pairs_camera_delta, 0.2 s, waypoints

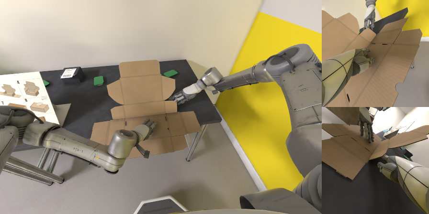R 156 -16 813, -11 68 73, -98 5 -19, 40, tips 30 104 101, 28 155 105, 5 165 110, -19 153 110. L -73 175 654, 1 62 78, -37 73 -57, 42, tips 29 -98 108, 29 -155 104, 3 -158 118, -19 -156 106. Base. Camera 1449, 0 -67 -75

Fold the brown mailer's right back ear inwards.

R: position x=+0 y=+0 z=+0 grip=+1 thumb thumb_x=+0 thumb_y=+0 thumb_z=+0 index index_x=+0 index_y=+0 index_z=+0 middle middle_x=+0 middle_y=+0 middle_z=+0 ring ring_x=-1 ring_y=+3 ring_z=-5 | L: position x=-12 y=-20 z=-10 rotation rx=-4.9 ry=+1.0 rz=+6.9 grip=-2 thumb thumb_x=+1 thumb_y=-4 thumb_z=-4 index index_x=+0 index_y=+0 index_z=+0 middle middle_x=+0 middle_y=-3 middle_z=-3 ring ring_x=+0 ring_y=+1 ring_z=+1 | base forward=+0 left=+0 turn_left=+0.0
